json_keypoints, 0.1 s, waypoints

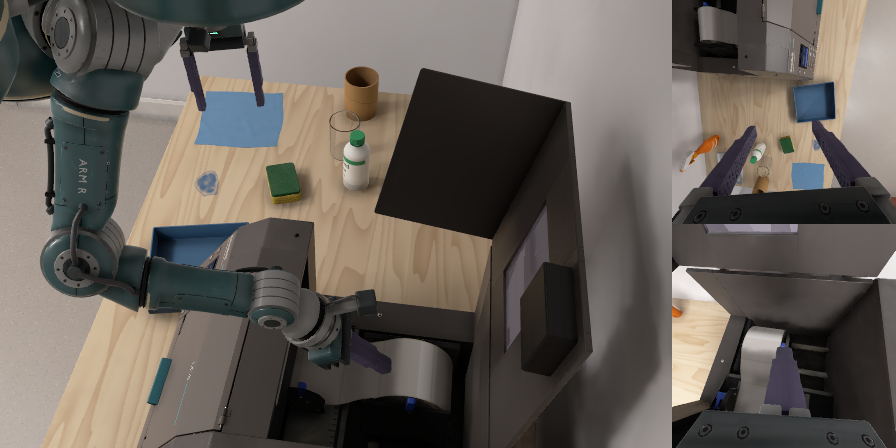R 197 -457 308, 53 -29 -80, -63 -77 -14, 0. L 239 -21 465, 2 -12 -99, -81 58 -9, 80. Camera -181 -857 1232, 39 53 -75, 80 -60 0
{"right": {"points": [133.0, -422.2, 403.6, 202.9, -449.3, 309.4, 190.4, -464.6, 306.6]}, "left": {"points": [237.3, -6.8, 584.4, 198.9, 7.6, 461.0, 279.9, -50.5, 469.6]}}

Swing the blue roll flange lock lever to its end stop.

{"right": {"points": [132.9, -422.3, 389.7, 202.9, -449.4, 295.6, 190.3, -464.8, 292.8]}, "left": {"points": [237.2, -6.9, 570.1, 198.9, 7.4, 446.7, 279.9, -50.7, 455.3]}}
